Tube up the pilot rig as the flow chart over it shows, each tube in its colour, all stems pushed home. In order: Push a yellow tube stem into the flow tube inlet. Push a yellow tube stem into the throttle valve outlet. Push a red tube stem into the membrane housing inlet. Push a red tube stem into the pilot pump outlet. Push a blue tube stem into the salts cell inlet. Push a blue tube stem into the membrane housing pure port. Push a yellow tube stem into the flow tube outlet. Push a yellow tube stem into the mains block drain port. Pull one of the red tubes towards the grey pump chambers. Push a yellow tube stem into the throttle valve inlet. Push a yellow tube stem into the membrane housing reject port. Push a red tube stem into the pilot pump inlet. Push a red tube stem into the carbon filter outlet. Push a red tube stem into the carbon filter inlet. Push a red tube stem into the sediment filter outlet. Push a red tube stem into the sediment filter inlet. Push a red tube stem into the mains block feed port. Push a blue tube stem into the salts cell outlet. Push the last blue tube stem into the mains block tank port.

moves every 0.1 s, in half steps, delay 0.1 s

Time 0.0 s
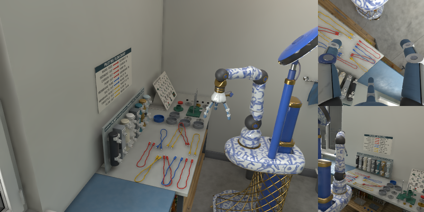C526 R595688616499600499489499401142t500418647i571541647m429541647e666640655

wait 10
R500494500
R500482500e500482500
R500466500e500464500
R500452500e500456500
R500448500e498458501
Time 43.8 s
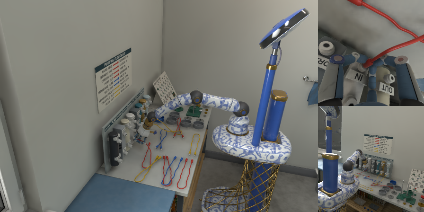C526 R470774665458590512479503402008t500482634i508507630m496507629e568682663

R511482495t500499498i501500499m498501499
R520478492t500499498i502500499m498501499
R533476490t500496498i505502500m493503500
R548466485t500491499i511505502m486505502
R564456485499504498500t500494499i511505502m486505503
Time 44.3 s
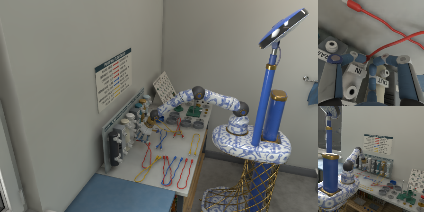C526 R475769663457590512480503402017t500478633i512509630m491509629e571673662

R579452493493520496500t500497500i509504502m489503503
R587456503485540492500e548428479
R576472523479564486500
R558488539478584484500m498500501
R544500547480592483500
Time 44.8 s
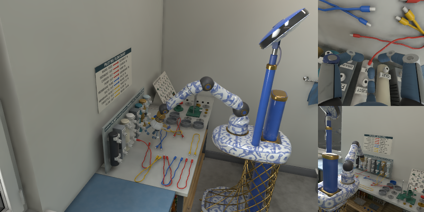C526 R496759665467593514446494416036t500473633i522513632m478513632e583655657

R540504548483594484500
R539504547488588487500
R534504542495582489500
R526502532498562492500
R517502522500542494500
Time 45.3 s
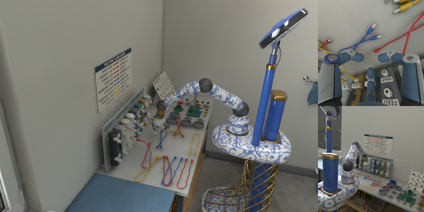C526 R506760677492598519402495481037t500473633i522513632m477513633e581657656

R510500514501522496500
hold
hold
hold
B500503500
B500513500
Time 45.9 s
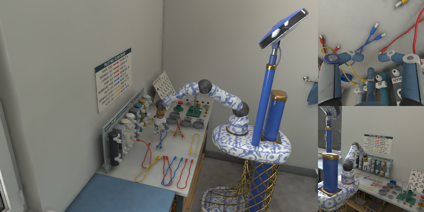C526 R508760679497598520400498495037t500473633i523513632m477513633e580659656

B500524500
B500532500
B500532500
B500526500
B500514500
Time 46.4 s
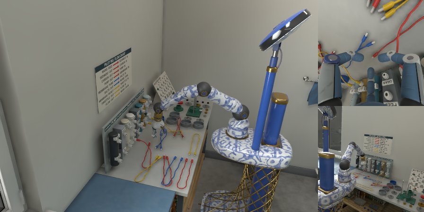C526 R504760666497598520400498495037t500473633i523513632m477513633e577659644

hold
hold
hold
hold
hold
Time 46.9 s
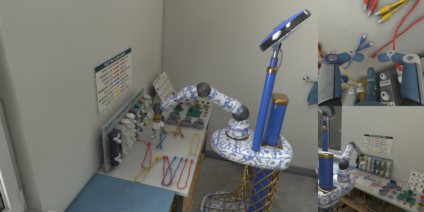C526 R504760664497598520400498495037t500473633i523513632m477513633e576659641

hold
R493506512
R483516526
R470528545
R459538558
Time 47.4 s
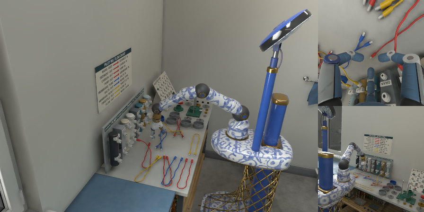C526 R501763668497598520400498495037t500473633i523513632m477513633e574661642

R453548571
R453558571
R466570554
R480576531499500502500
R491562513
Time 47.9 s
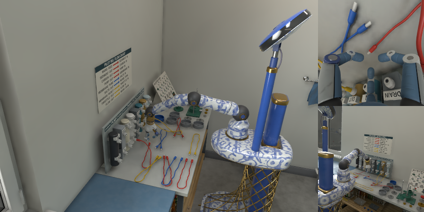C526 R490778684497598519400498495037t500473633i523513632m477513633e564680654

R497544503
R500522500
hold
hold
hold
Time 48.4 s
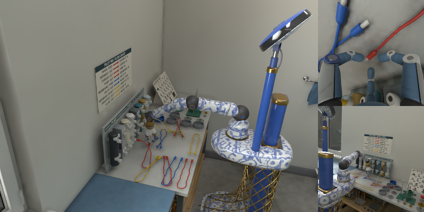C526 R490786685497598519400498495037t500473633i523513632m477513633e562688656

R495514497500498500500t500503500i498499501m503499500
R492528494502496499500t500506500i496498501m505498500
R494534495m505497500
R498528499t500504500i496497500m505497500
R498520501t500503500i495497500m505497500
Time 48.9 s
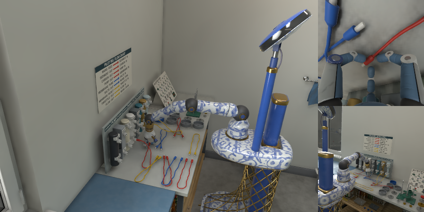C526 R489792684497598520400498493028t500479633i519512633m482511633e562693656

R500514500t500503500i496497500m505497500
R502512501t500503500i497498501m505497500
R503510503t500504500i498498502m505497500
Rt500499500i502501502m501499499
Rt500509495i490494494m513492490
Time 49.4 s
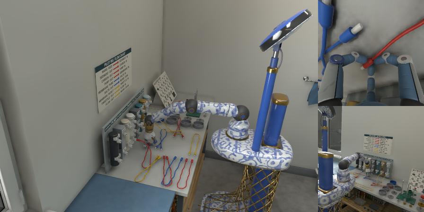C526 R488793683496598520400497493016t500482633i513508631m487508634e561695656

R501508504t500518488i480488483m523486477
Rt500524482i474484474m528483468
R501502502i477484476m524483472
Rm521483474
Ri478484476
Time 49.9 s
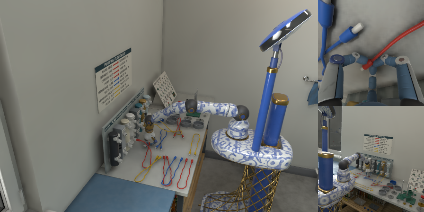C526 R488794684496598519400498493008t500484631i508508628m496508629e561695656

R500498500t500523483i477484476m522482474
R500482500
R500460500t500522484i478484477m521482475
R502432499t500520486i480485481m518484479
R500410494500496500500t500518488i482486484m516485482
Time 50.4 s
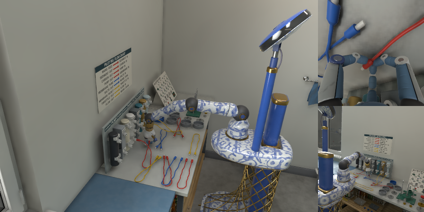C526 R488788684496598520400498493008t500484631i508508630m496508630e562692656

R496402468499480504500
R494402439499462509500t500521486i480485480m519484478
R491412417499448511500t500521485
R490422407500440513500i480485479
R489430403505438515500t500523482i478484475m522482473
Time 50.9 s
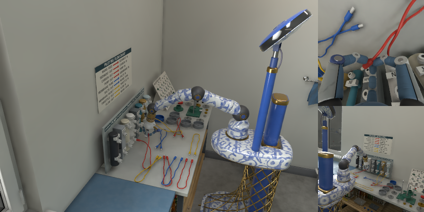C526 R487763670483597516408490463008t500484632i508508630m496508631e569669651

R488430399507436517500t500525480i476483472m523481470
R489432401510438518500
R487432402512438517500
R489430401514440519500
R487432404517442522500e538464467
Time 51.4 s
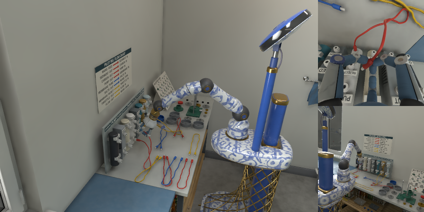C526 R483744643461592508446484417008t500484632i508508630m496508631e580653644

R484436400522442523500
R475448405523446522500
R454484432518460518500
R439526464509476510500
R442542488504490505500
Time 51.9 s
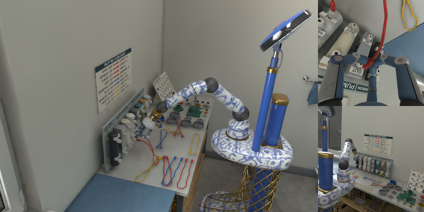C526 R475733620442582502491496401008t500484632i508508630m496508631e585649636

R461536502
R480518504
Rt500524481i476483474m522482472
Rt500521485i480485480m519483478
Rt500519487i482486483m517485481
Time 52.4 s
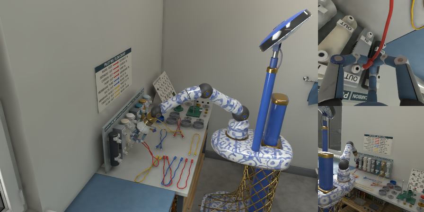C526 R467740619441581501493497400008t500484632i508508630m496508631e578658635

Ri482486482
hold
hold
hold
hold
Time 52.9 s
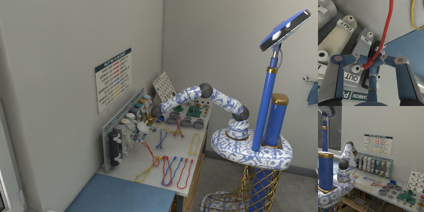C526 R467739619441581501493496400008t500484633i508508631m496508631e578658635

hold
hold
hold
hold
hold
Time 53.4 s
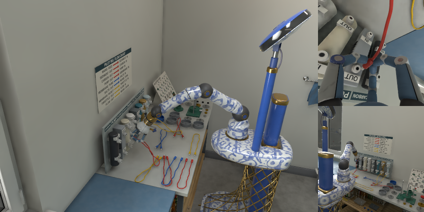C526 R467739619441581501493496400008t500484633i508508631m496508631e578658635

hold
hold
R492500502498504501500
R483500505496508499500
R479498506494508500500
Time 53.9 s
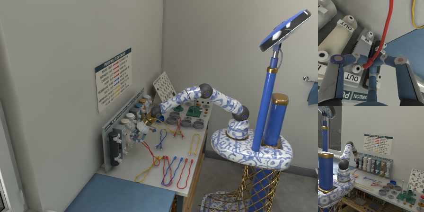C526 R466740620441581502491496400008t500484633i508508631m496508631e577659635

R481500506492508500500
R483498505
R485500505
R485500505
R487496504500502500500
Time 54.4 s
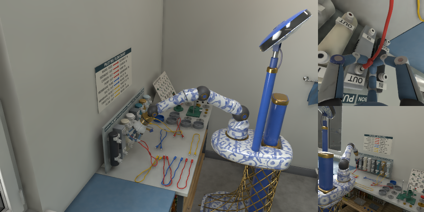C526 R461740621441581501487492401008t500484633i508508631m496508631e574663637

R492494502t500521485i480485480m518484479
R494486502
R492478502495504497500t500523483i478484477m520483475
R488474502493508496500t500525480i476483473m522482471
R478478503490510495500t500526479i474483471m523481469
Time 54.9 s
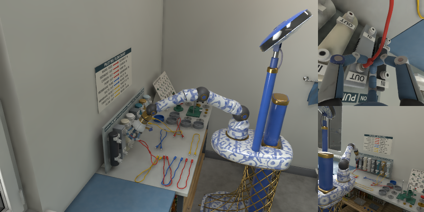C526 R460738621443582501484490402008t500484633i508507631m497508631e573665637

R470482505491510497500
R468490505
R468494505498502501500
R468494505t500527478
hold
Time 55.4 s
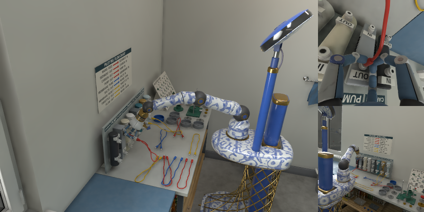C526 R457736622447585500477485404008t500483633i510506631m499507631e569673638

R478496503501498504500
hold
hold
hold
R493496498t500522485i478486480m518486478
R506496494t500508496i491494495m507494494
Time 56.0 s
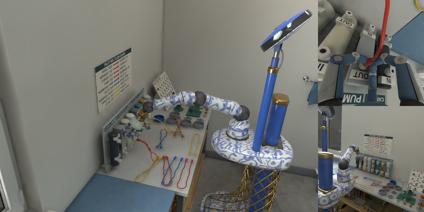C526 R457736622447585500477486404008t500483633i510506631m499507631e569673638

R511492495t500499500i500499500m500500499
R513486496t500499499i501500500m499500499
R525478494t500499498i502501499m499501499
R539472492t500499498i502501499m499501499
R557462489t500495499i505503500m494503500
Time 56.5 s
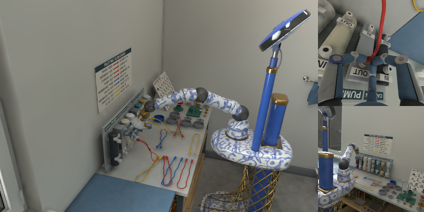C526 R460733621446584500478485404011t500481634i510507631m496507632e573665638

R574454494502496499500t500495500i507504501m487505501
R589454517513474494500t500498500m487503501
R594464547525450486500t500501500i504502501m490502501
R583482575532428482500i502501501
R572496591535412479500
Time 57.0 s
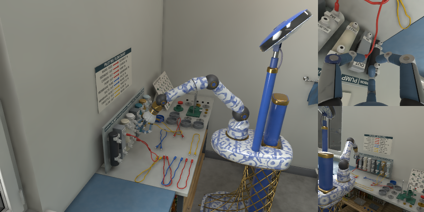C526 R480723624448586498495495400026t500477633i518511632m484511632e588644643

R561502598533406479500m499500500
R557504600530402482500i501500500
R558506601524400484500
R557512600521400485500
R556524600517400488500
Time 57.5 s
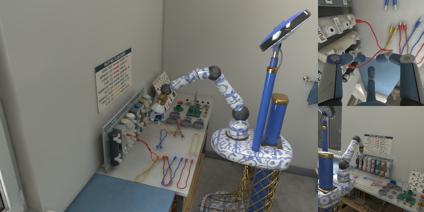C526 R498724649468594489572517433028t500478633i519511633m481512633e595638666

R551540593512408492500e505530599
R541572573506428494500e496556618
R526600551503452497500e486580619
R513616529502470499500e480584592
R507620517500482500500e474578560
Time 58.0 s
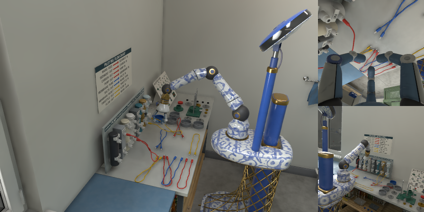C526 R510739670485597482599515501028t500478633i519511632m481511633e595649694

R505622511500488500500e470572540
R505622511502490499500e473574533
R505618509502494499500e475584535
R504610507500496500500e481590535
R501584504e488568522
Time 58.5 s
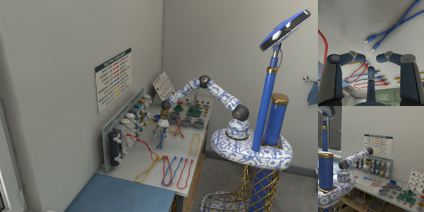C526 R512772673488598481598514514028t500478633i519511632m481511633e588671707

R501556502e490540507
R502528499e494514500
Re498502499
hold
R500498500
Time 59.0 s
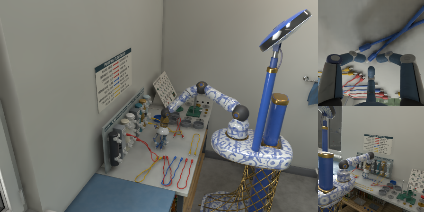C526 R512786674488597481598515514028t500478633i519511632m481512633e585682709

hold
R500502500
R502508499
R504510499
R506510498
R504508499
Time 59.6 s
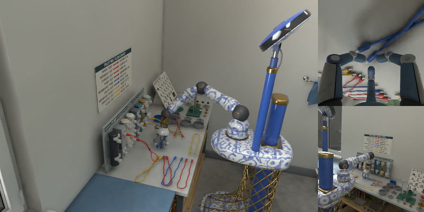C526 R513788673488597481598515514028t500478633i519511632m481511633e585682709

R504508499
R504510499
R503510497
R501510498
R500510500
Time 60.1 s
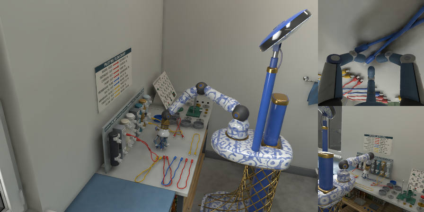C526 R514790673488597481598515514028t500478633i519511632m481511633e585683709

R500510500
R500510500
R500510500
R500510500
R500500500
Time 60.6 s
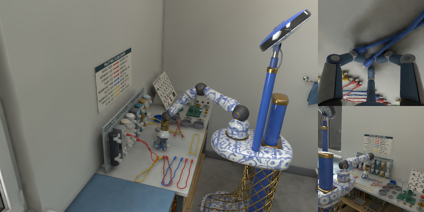C526 R514793673488597481598515514028t500478633i519511632m481512633e584685709

hold
hold
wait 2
Ri501500501
Rt500502500i499499501m502498500
R501504502t500505500i496498501m504497500
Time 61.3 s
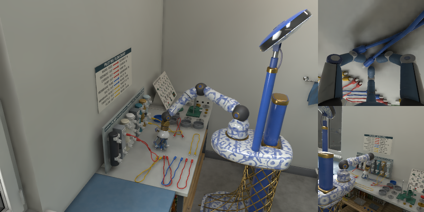C526 R514793673488597481598515514028t500478633i519511632m481512633e584685709

R501510502500502500500
R500512500t500504500i496498500m504497500
R502516499t500504500i496498500m504497500
Rt500499500m504497500
R502514501t500503498i496498498m505497497
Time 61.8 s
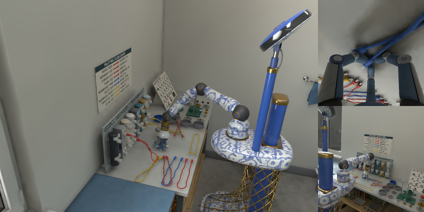C526 R514793673487597481598516514017t500482632i514508632m486508633e584685709

R501512502t500513492i484491488m516490486
R500510500t500522484i476486476m524486474
Rt500525481i474484472m525483470
R501504502t500524483i477484473m522483473
R501490502t500523485i477484475m520483475
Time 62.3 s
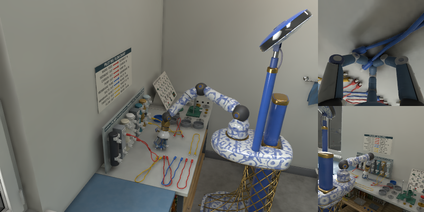C526 R514793673487597481598516514008t500484629i508508629m495508629e584685709

R501470502i477483474
R502438499i477483475
R501414502500504500500t500519488i480484480m517483480
R495414516501534502500t500518489i481485481m516484481
R488428535501568504500t500520486i479483477m519482477
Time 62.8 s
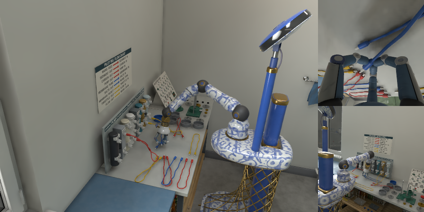C526 R514781674487597481598515512008t500486630i508509630m496509630e587677709

R485450546500586508500t500523483i476482473m521481473
R484472551497592511500t500524482i475481471m522481471
R482482551492594515500
R481484554489594518500i475481470
R482486551484594522500
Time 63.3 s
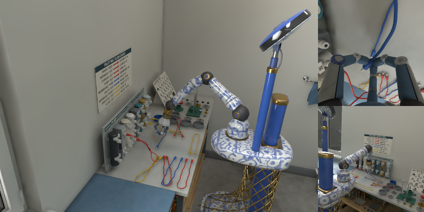C526 R509769686470595495578522441008t500486631i508509631m496509631e592659701

R480486552481592527500
R475492554478590530500
R466500554476584530500
R449526547482560522500
R436550536491530511500
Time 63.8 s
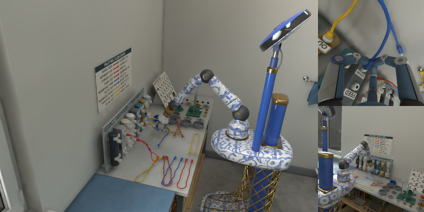C526 R502767701450586511503514401008t500486631i508509631m496509631e587652685

R442552524497512505500
R458540515
R478522504
hold
Rt500523483i476482472m521481472
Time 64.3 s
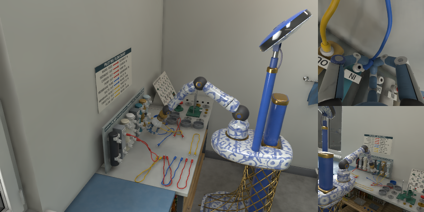C526 R489777707447584515488510401008t500486631i508509631m496509631e577665686

Rt500520486i479483477m518483477
Rt500518488i481485481m516484481
hold
hold
hold
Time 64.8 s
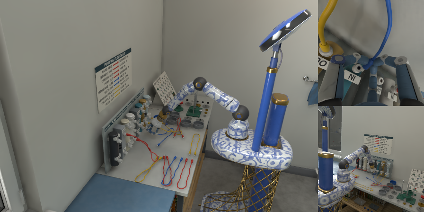C526 R489777707447584515488510401008t500486631i508509631m496509631e577665685

hold
hold
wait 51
R500500500499500498500
R496502501496502495500
R493502504493506492500
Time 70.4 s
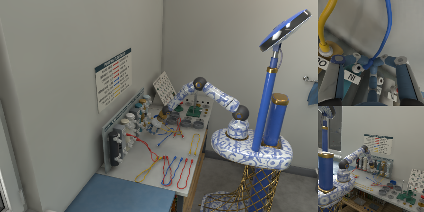C526 R489777707448584515488510401008t500486631i508509631m496509631e577665686

R494502506493508490500
R494502506495506489500
R491500505496502493500
R487500504
R487500504
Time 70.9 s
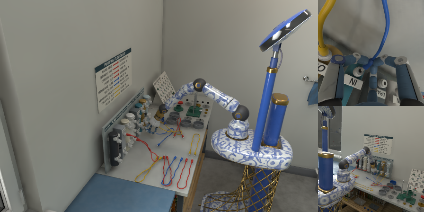C526 R487778708455589513484506401008t500486631i508509631m496509631e578670692

R489498503
R490494503t500521486i479484477m518483477
R492488500500502500500t500523483i477482473m520481473
R492478500499506502500t500524481i474481469m522480470
R488472502495508504500
